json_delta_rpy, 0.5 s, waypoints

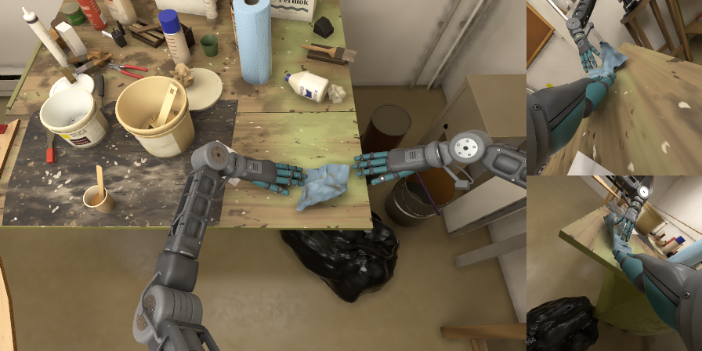R 592 -87 793, 10 8 -99, 12 99 10, 23, tips 55 104 75, 26 136 104, 3 147 110, -17 145 97. L 580 249 767, 12 -18 -98, -1 98 -19, 30, tips 56 -104 74, 27 -144 96, 5 -153 102, -17 -142 101. Base. Camera 193 233 1587, 46 4 -89, 1 -100 -4

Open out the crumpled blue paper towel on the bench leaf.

{"right": {"position": {"x": -1.3, "y": 2.8, "z": 44.8}, "rotation": {"roll": -0.3, "pitch": 0.1, "yaw": -0.2}, "grip": 0.30, "index": {"index_x": 1.2, "index_y": 6.8, "index_z": -7.1}, "middle": {"middle_x": 1.4, "middle_y": 6.4, "middle_z": -7.4}, "ring": {"ring_x": 0.0, "ring_y": 0.2, "ring_z": -0.1}}, "left": {"position": {"x": -5.6, "y": 9.8, "z": -21.5}, "rotation": {"roll": 6.1, "pitch": 1.2, "yaw": 0.9}, "grip": 0.15, "thumb": {"thumb_x": -0.1, "thumb_y": -0.2, "thumb_z": 0.1}, "index": {"index_x": -1.0, "index_y": 24.8, "index_z": 19.8}, "middle": {"middle_x": -1.1, "middle_y": 27.6, "middle_z": 21.6}, "ring": {"ring_x": 0.0, "ring_y": -3.3, "ring_z": -4.3}}}
